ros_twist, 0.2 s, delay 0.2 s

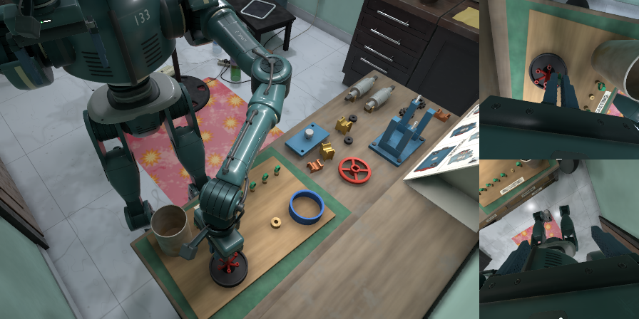R 245 -109 420, 0 0 -100, 0 -100 0, 110. L 572 34 102, 2 -10 -99, -98 -21 0, 8. Base. Camera 842 -41 808, -54 26 -80, 43 90 1

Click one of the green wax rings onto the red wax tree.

right_twist: {linear: {x: 0.000, y: 0.000, z: 0.000}, angular: {x: 0.00, y: 0.00, z: 0.00}}
right_gripper: {position: 0.110}
left_twist: {linear: {x: 0.001, y: -0.001, z: 0.007}, angular: {x: 0.00, y: 0.00, z: 0.00}}
left_gripper: {position: 0.007}
cmd_vel: {linear: {x: 0.000, y: 0.000}, angular: {z: 0.00}}
